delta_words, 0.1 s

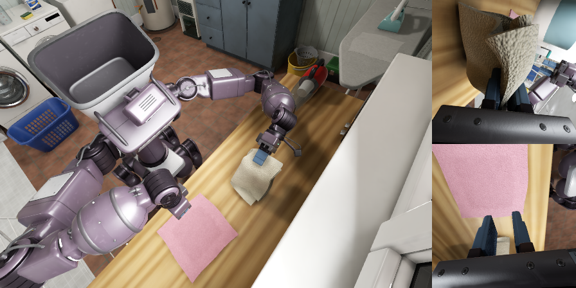R -186 644 205, -1 100 0, -75 -1 66, 26. L 86 689 384, -55 51 -66, -32 -86 -40, 14. Camera 820, -9 82 56, 99 11 0

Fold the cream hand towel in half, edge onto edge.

R right 0 L right 26 down 27 away 31 tipaway 2 tipright 2 close 2
